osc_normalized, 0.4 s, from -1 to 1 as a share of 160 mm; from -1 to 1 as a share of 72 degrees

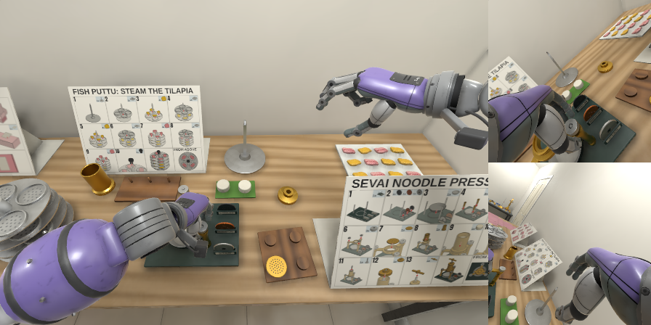R 449 -183 362, 32 38 -87, 56 66 50, 60, tips 15 10 124, 24 85 125, 7 85 125, -10 40 66. L 336 104 124, -1 0 -100, -97 24 1, 38, tips 15 -20 125, 23 -73 125, 6 -73 125, -10 -40 66. Base. Head 0 48. Camera 98 0 621, 67 0 -74, 0 -100 0

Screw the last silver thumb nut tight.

[0.000, 0.000, 0.000, 0.000, 0.000, 0.000, -0.24, 0.000, 0.000, 0.000, 0.000, 0.000, 0.000, 0.000, 0.000, 0.000, 0.000, 0.000, 0.000, 0.002, 0.000, 0.004, 0.003, -0.006, 0.403, 0.61, 0.000, -0.070, 0.000, 0.000, 0.068, 0.006, 0.000, 0.064, 0.000, 0.000, 0.000, 0.000, 0.000, 0.000, 0.000, 0.000, 0.000]
